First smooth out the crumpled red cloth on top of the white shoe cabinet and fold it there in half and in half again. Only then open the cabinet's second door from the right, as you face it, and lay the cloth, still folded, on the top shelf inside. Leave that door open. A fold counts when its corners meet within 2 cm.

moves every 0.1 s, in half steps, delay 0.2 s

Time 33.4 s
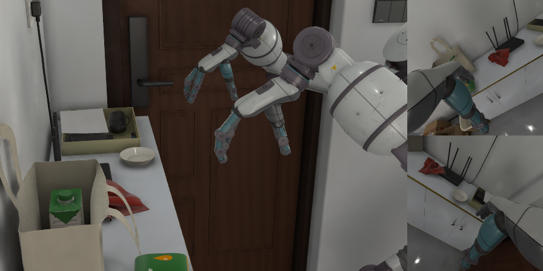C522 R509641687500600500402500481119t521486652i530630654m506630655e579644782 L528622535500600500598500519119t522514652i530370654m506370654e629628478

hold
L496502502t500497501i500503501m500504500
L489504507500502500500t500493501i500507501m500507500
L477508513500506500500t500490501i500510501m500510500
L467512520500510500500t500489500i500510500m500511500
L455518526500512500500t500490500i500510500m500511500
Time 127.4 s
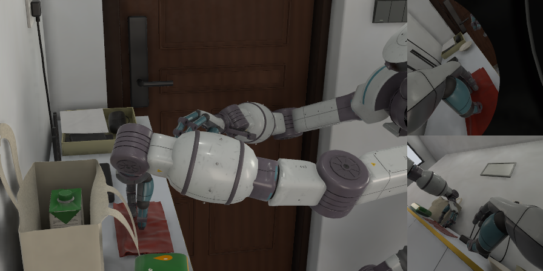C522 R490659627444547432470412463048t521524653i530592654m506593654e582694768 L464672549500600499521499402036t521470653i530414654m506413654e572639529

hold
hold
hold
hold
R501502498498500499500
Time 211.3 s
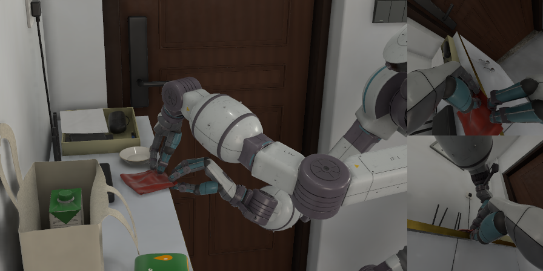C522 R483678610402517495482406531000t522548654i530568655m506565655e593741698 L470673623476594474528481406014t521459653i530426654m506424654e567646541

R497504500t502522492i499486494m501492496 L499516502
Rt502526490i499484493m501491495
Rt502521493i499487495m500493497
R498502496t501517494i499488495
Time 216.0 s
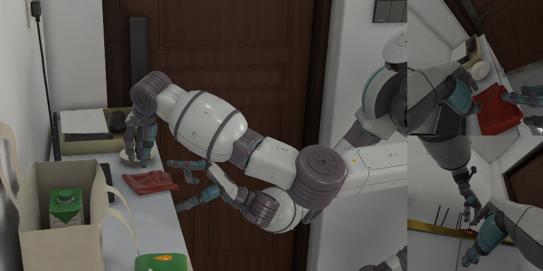C522 R484678608402517495482407531075t522490653i522617656m508554593e593741696 L458662612494600496545499410034t521469653i530415655m506415654e565642545

Rt500503500i500505498
Rt500503500i500505498
Rt500503500i500510498
Rt500503500
Rt500503500
Rt500503500
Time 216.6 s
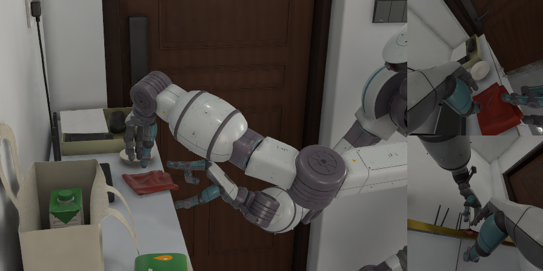C522 R484678608402517495482407531065t522499654i522614657m508554593e593741696 L458662612494600496545499410034t521469653i530415655m506415654e565642545

hold
Rt500503499
hold
Rt500503500
Rt499505500
Rt499505500
Rt500504500
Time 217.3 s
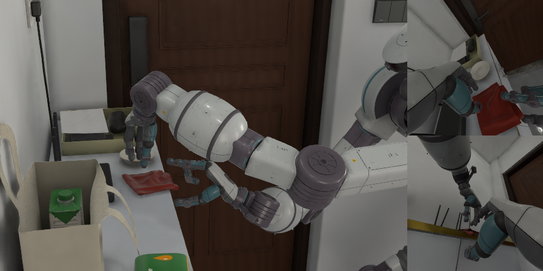C522 R484678608402517495482407531062t522506653i522622655m508554593e593741696 L458662612494600496545499410034t521469653i530415655m506415654e565642545

Rt500504500
Rt500504500
hold
Rt500503500
Rt500503500
Rt500503500
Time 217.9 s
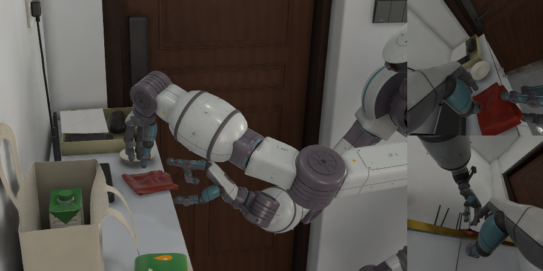C522 R484678608402517495482407531054t521514653i522622655m508554593e593741696 L458662612494600496545499410034t521469653i530415655m506415654e565642545

hold
Rt500502500
Rt500502500
hold
Rt500502500
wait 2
Rt500501500
Rt500501500
hold
Rt500501500
Rt500501500
hold
Rt500498500i499500500
Rt500496500i500502499
Rt499500500i500499499
Rt500502500i500498499
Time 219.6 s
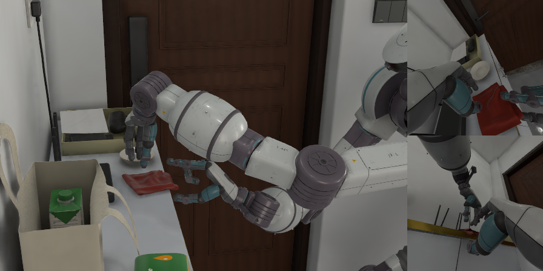C522 R484678608402517495482407531048t522520653i522622655m508554593e593741696 L458662612494600496545499410034t521469653i530415655m506415654e565642545

Rt500502500i500500499
Rt500502500i499503498
Ri500504498
Ri500505498
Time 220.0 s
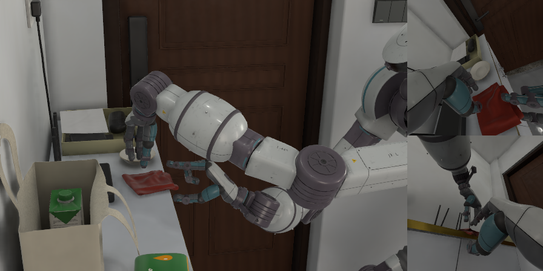C522 R484678608402517495482407531045t521520653i522615657m508554593e593741696 L458662612494600496545499410034t521469653i530415655m506415654e565642545

Rt500502500i500510498
hold
hold
Rt500502500
hold
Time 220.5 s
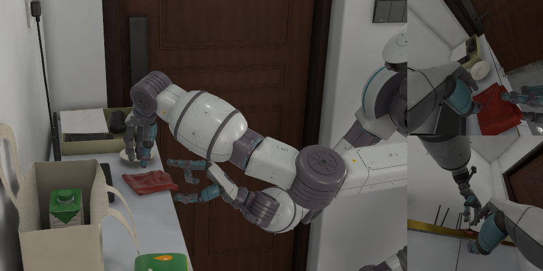C522 R484678608402517495482407531046t521522653i522621655m508554593e593741696 L458662612494600496545499410034t521469653i530415655m506415654e565642545

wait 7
Rt501499500i500499500m500500499
Rt500496500i500502499m501500500
Rt500499500i500499499m500500501
Rt500501500i500501499m500500501
Rt500501500i500501498
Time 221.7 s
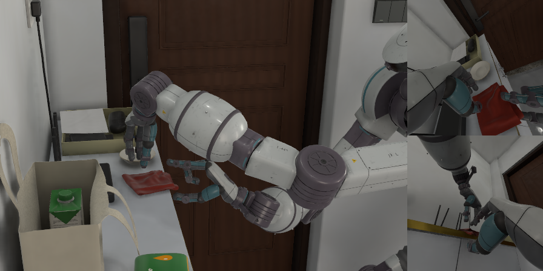C522 R484678608402517495482407531044t521522653i522619656m509554592e593741696 L458662612494600496545499410034t521469653i530415655m506415654e565642545

Rt500501500
Rt500501500
Ri500499499
Rt500501500i500494500
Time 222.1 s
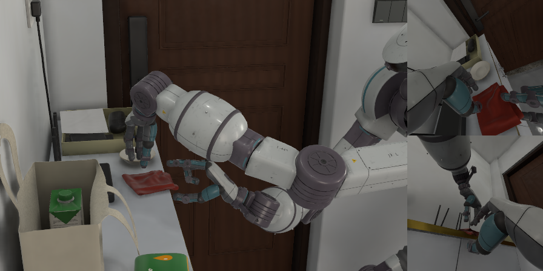C522 R484678608402517495482407531043t521522653i522617655m509554593e593741696 L458662612494600496545499410034t521469653i530415655m506415654e565642545

Rt500501500i500493500
Ri500494500
Rt500501500i500494500
Ri500493500
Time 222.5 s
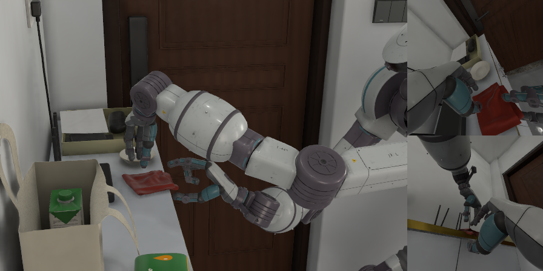C522 R484678608402517495482407531040t521523653i522613654m509554593e593741696 L458662612494600496545499410034t521469653i530415655m506415654e565642545

Rt500501500i500494500
Rt500501500i499494500
Rt500502500i499494500
Ri500494500
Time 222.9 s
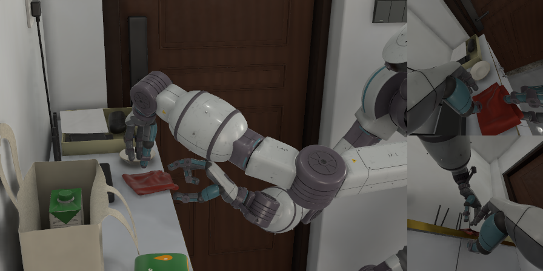C522 R484678608402517495482407531035t521524653i522605654m509554593e593741696 L458662612494600496545499410034t521469653i530415655m506415654e565642545

Rt500502500i500495500
Rt500502500i500495500
Rt500502500i500495500
Rt500503500i500495500
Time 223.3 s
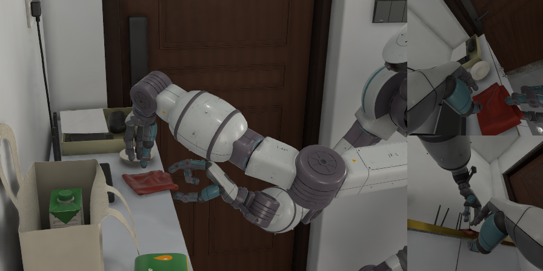C522 R484678608402517495482407531030t521526653i521598654m509554593e593741696 L458662612494600496545499410034t521469653i530415655m506415654e565642545

Rt500503500i500496500
Rt500503500i500496500
Rt500503500i500496500
Rt500503500i500496500
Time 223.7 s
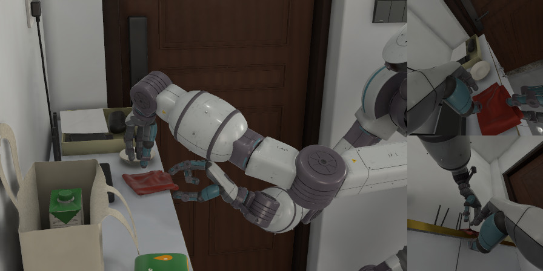C522 R484678608402517495482407531025t521529653i522592654m509554593e593741696 L458662612494600496545499410034t521469653i530415655m506415654e565642545

Rt500504500i500496500
Rt500504500i500496500
Rt500504500i501496500
Rt500504500i501496500
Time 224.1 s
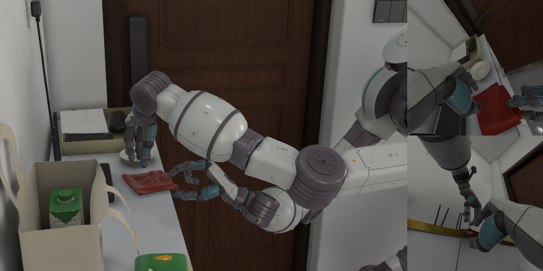C522 R484678608402517495482407531019t521532653i522588655m509554593e593741696 L458662612494600496545499410034t521469653i530415655m506415654e565642545

Rt500504500i501496500
Rt500504500i500496500
Rt500504500i500496500
Rt500504500i500496500
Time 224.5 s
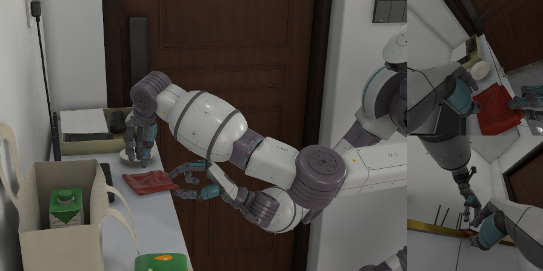C522 R484678608402517495482407531012t522537653i523583655m509554593e593741696 L458662612494600496545499410034t521469653i530415655m506415654e565642545

Rt499504500i500496500
Rt499504500i500496500
Rt500504500i501496500
R502498501t500504500i500496500
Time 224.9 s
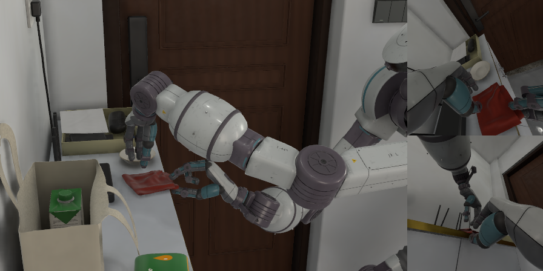C522 R484678608402517495482407531005t522542653i523579655m509554593e593741696 L458662612494600496545499410034t521469653i530415655m506415654e565642545

Rt500504500i500496500
Rt500504500i500496500 L500500500
Rt500505500i500496500
Rt500505500i501495500
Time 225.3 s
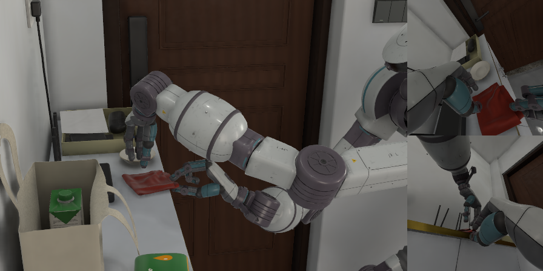C522 R484678608402517495482407531000t521546653i524574655m509554593e593741696 L458662612494600496545499410034t521469653i530415655m506415654e565642545

Rt500505500i501495500
Rt500506500i501494500
Rt500506499i501493499
Rt500505498i500494498
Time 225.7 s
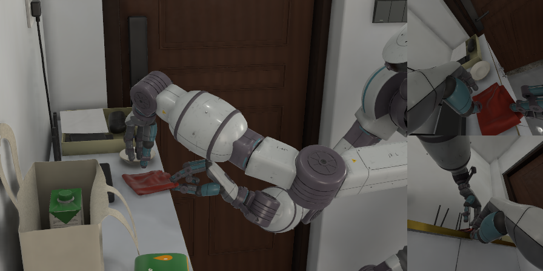C522 R484678608402517495482407531000t521550654i524571656m509554593e593741696 L458662612494600496545499410034t521469653i530415655m506415654e565642545

Rt500510497i501490497m500500497
R503500500t501510497m500499496
R507500498
R511502499m500500496
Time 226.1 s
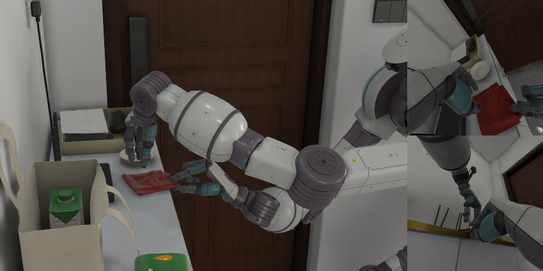C522 R484678608402517495482407531000t521550654i524570656m509554593e593741696 L458662612494600496545499410034t521469653i530415655m506415654e565642545

R513502500m500500496
R510500500m500500496
R506500499t501509497i502491497
Rt501503498i501496498m500500502
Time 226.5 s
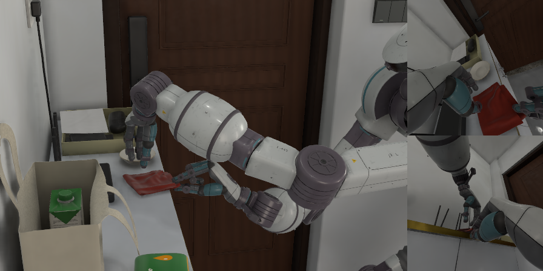C522 R486678608402517495482407531000t521550655i524570656m509554587e594742696 L458662612494600496545499410034t521469653i530415655m506415654e565642545

Rt500495499i500503499m500500506
Rt500491499i499506499m500501507
Rt500490499
Rt500494500
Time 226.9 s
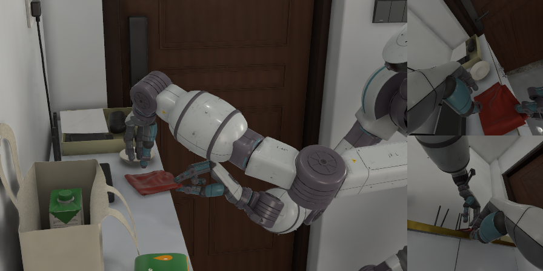C522 R487678607402517495482407531000t521549654i525570655m509554588e595742696 L458662612494600496545499410034t521469653i530415655m506415654e565642545

Rt500498500m500500501
hold
R500500503502498501500t500498500i500502500
R499500507504496501500t500496500i500504500
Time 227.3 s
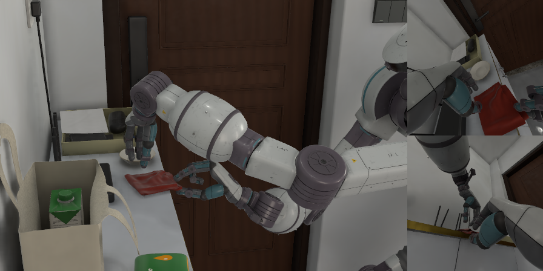C522 R487678607402517495482407531005t521540653i524576655m509555593e595742696 L458662612494600496545499410034t521469653i530415655m506415654e565642545

R496500515509494505500
R493500522515490507500t500498500
R490500530518484509500
R489500534518482509500
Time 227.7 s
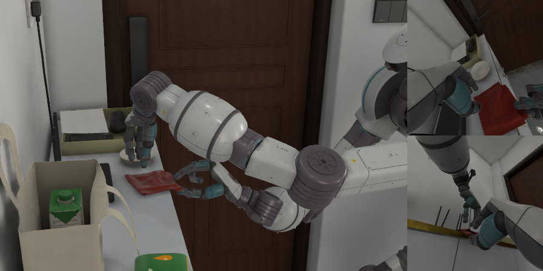C522 R486678609401516493483405527009t521537653i524579655m509554593e594742701 L458662612494600496545499410034t521469653i530415655m506415654e565642545

R487502533518484506500
R487500530516484505500e486468580
R486500527516486505500e487466576
R485500526515486504500
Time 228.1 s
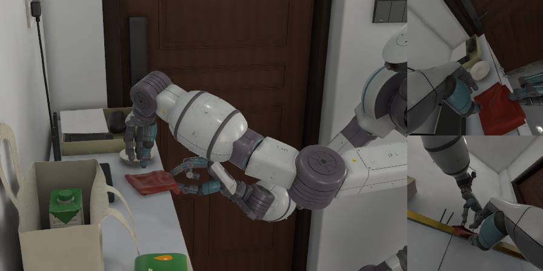C522 R484678615402511484487402512010t521537653i524579655m509554593e592738718 L458662612494600496545499410034t521469653i530415655m506415654e565642545

R487498523513488503500
R492498517509492502500
R495502509504494501500
R496502505
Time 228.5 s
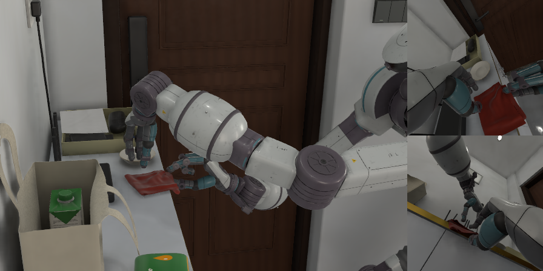C522 R481678620404510476489401500010t521537653i524579655m509554593e590731732 L458662612494600496545499410034t521469653i530415655m506415654e565642545

hold
hold
hold
hold
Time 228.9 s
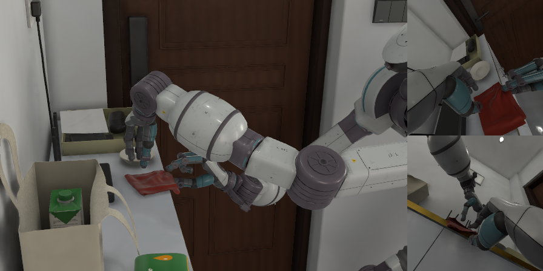C522 R480678622404511473490401497010t521537653i524579655m509554593e590729735 L458662612494600496545499410034t521469653i530415655m506415654e565642545

hold
R500500497
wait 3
Rt500503500i500497500
R498498499t500505500i500495500
Rt500505500i500495500
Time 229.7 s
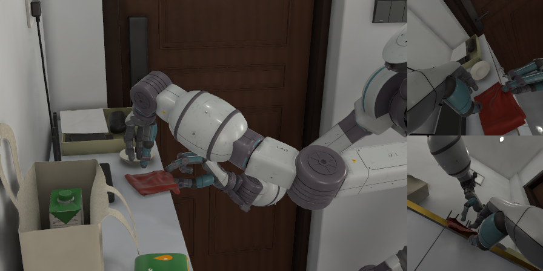C522 R480678621404511473490401497010t521537653i524579655m509554593e589729735 L458662612494600496545499410034t521469653i530415655m506415654e565642545

Rt500505500i500495500
Rt500504500i501495500
Rt500504500i501495500
Rt500504500i501494500
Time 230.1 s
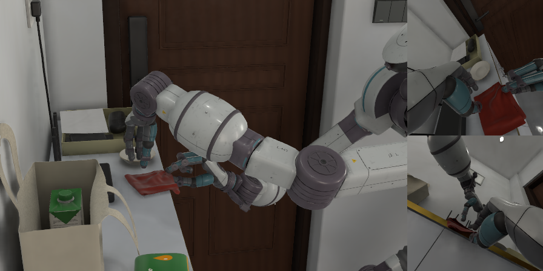C522 R480678621404511473490401497001t521543653i524573655m509554593e589729735 L458662612494600496545499410034t521469653i530415655m506415654e565642545

Rt500504500i501494500
Rt500504500i501494500
Rt500505500i501494499
Rt500506499i501494498
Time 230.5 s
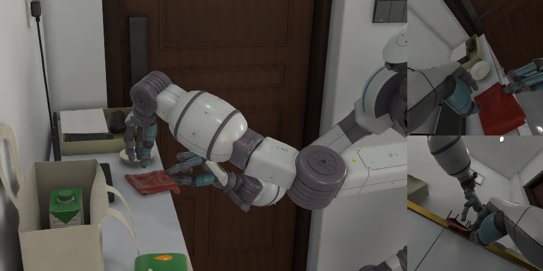C522 R480678621404511473490401497000t522547654i525568656m509554593e589729735 L458662612494600496545499410034t521469653i530415655m506415654e565642545

Rt500508497i501491497
Rt502520493i503478492m500500497
Rt504531487i506467485m500499496
Rt504536484i507463482
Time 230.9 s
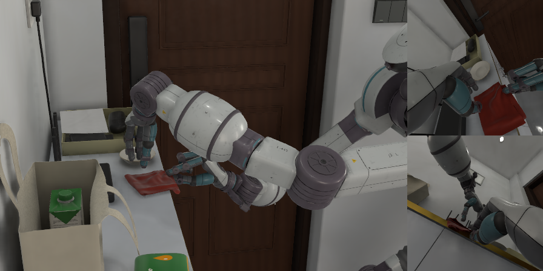C522 R480678621404511473490401497000t521547654i525566656m509554593e589729735 L458662612494600496545499410034t521469653i530415655m506415654e565642545

Rm500500496
Ri507465482m500500496
Rt505537484i507465482m500500496
Rm500500496
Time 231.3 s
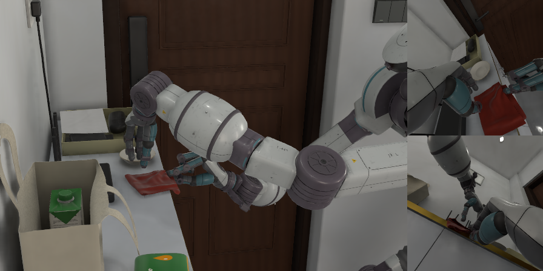C522 R480678621404510473490401497000t521547654i525564655m509554588e589729735 L458662612494600496545499410034t521469653i530415655m506415654e565642545

Rt504537484m500500496
Rm500500496
Rm500500497
Rm500501497
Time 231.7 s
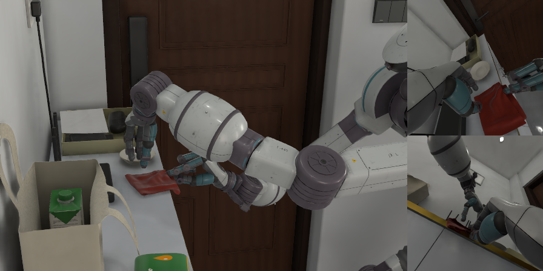C522 R480678621404510473490401497000t521548654i525564655m509554582e589729735 L458662612494600496545499410034t521469653i530415655m506415654e565642545

hold
Rm500502498
hold
R497498500503500500500 L499492502
R496492499 L500480503
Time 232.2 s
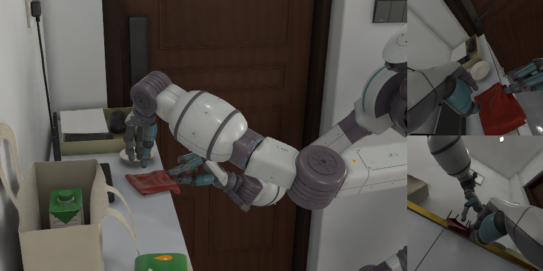C522 R480678621404510473490401497000t521548654i525564655m509556578e589729735 L458662612494600496545499410034t521469653i530415655m506415654e565642545

R493484499506498499500 L502462507
R488476496510498500500 L504446508
R483468492516498499500 L506438512
R474466488518496499500 L506440515
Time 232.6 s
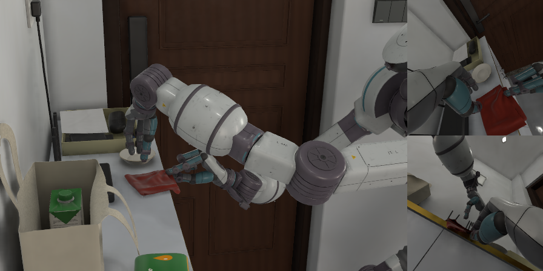C522 R480676621405512473489401493000t521548654i525564655m509556578e588728736 L458656613494600496545499410034t521469653i530415655m506415654e564640546

R470468480518496499500 L503454512
R482474474520496498500 L502468507e501474506
R490474470521494499500 L505480504
R493476467521494499500
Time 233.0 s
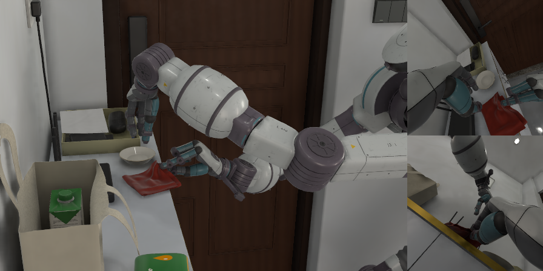C522 R475670617405516473489403480000t521548654i525564655m509556578e581721737 L459644616494600496545499410034t521469653i530415655m506415654e563633549

R491484463521496496500
R487490462521496496500
R488498460520496498500
R489502461518496496500
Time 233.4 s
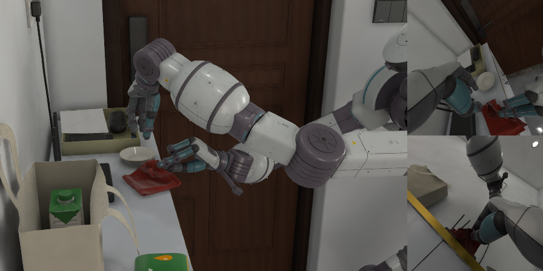C522 R474666611406521473489406466000t520548654i525564655m509556578e572711737 L460642616494600496545499410034t521469653i530415655m506415654e564631549

R489506461518498496500
R490508464517498498500
R492508471512498497500
R495506481508498496500
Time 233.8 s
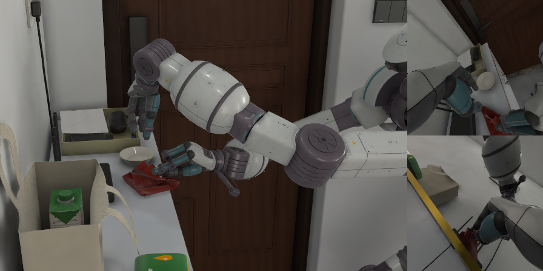C522 R471667601407527475488413452000t520548654i525564655m509556578e564702735 L460642616494600496545499410034t521469653i530415655m506415654e564631549

R497502490504498498500
hold
hold
hold
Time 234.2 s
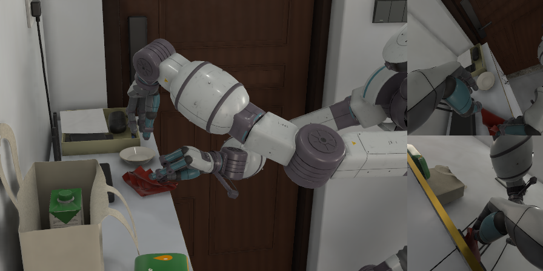C522 R470668598408529476488416447000t520548654i525563655m509556578e561698733 L460643616494600496545499410034t521469653i530415655m506415654e564631549

hold
R500500500 L500500487501496498500
L502498471501494498500
L503498447501488498500
L504498427502484497500
L504496407504480495500
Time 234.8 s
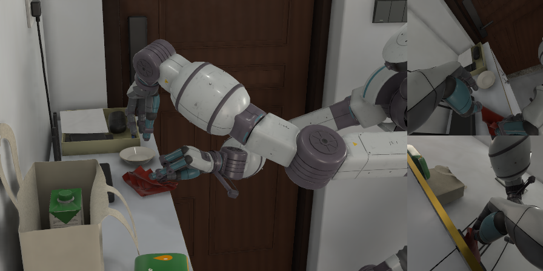C522 R470668598408529475487416447000t520548654i525563655m509556578e561698733 L460642613495600496547499412034t521469653i530415655m506415654e564631547

R501498498 L507496396505476494500e529500434
R500492500 L513496391504472495500
R500484503498498503500 L518494392502472497500
R501470506495496504500 L525492396502470497500
